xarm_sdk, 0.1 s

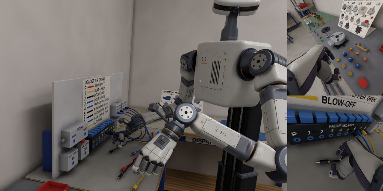R 387 -482 31, 36 7 -93, 20 -98 0, 18, tips 17 23 106, 17 70 108, 6 43 74, -10 40 66, -21 39 59. L 524 197 228, 20 -29 -93, -82 -57 0, 18, tips 17 -24 106, 17 -70 107, 6 -44 74, -10 -40 66, -22 -39 60. Base. Camera 804 788 574, -41 -90 -16, -91 41 7
right.set_servo_cartesian([387.4, -481.9, 30.8, 179.9, -21.4, 11.3])
right.set_gripper_position(163)
right.move_thumb(16.5, 23.2, 106.5)
right.move_index(17.0, 69.8, 107.7)
right.move_middle(5.8, 43.4, 73.8)
right.move_ring(-10.1, 39.9, 66.1)
right.move_little(-21.1, 38.9, 59.4)
left.set_servo_cartesian([524.0, 197.4, 228.3, 180.0, -20.9, -55.2])
left.set_gripper_position(163)
left.move_thumb(17.2, -23.5, 106.4)
left.move_index(17.2, -70.1, 107.1)
left.move_middle(6.4, -43.8, 73.9)
left.move_ring(-10.2, -40.3, 65.8)
left.move_little(-21.8, -38.7, 59.9)
base.move(0.0, 0.0, 0.0)

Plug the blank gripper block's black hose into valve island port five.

right.set_servo_cartesian([395.0, -474.9, 27.5, 179.9, -21.4, 28.7])
right.set_gripper_position(168)
right.move_thumb(16.4, 23.0, 106.4)
right.move_index(17.0, 69.7, 107.8)
right.move_middle(6.2, 42.8, 73.4)
right.move_ring(-10.2, 40.0, 65.5)
right.move_little(-21.2, 39.3, 59.1)
left.set_servo_cartesian([523.9, 197.3, 228.3, 180.0, -20.9, -55.2])
left.set_gripper_position(165)
left.move_thumb(17.2, -22.6, 106.4)
left.move_middle(6.2, -43.9, 73.5)
left.move_ring(-10.2, -40.5, 65.4)
left.move_little(-21.5, -38.7, 59.8)
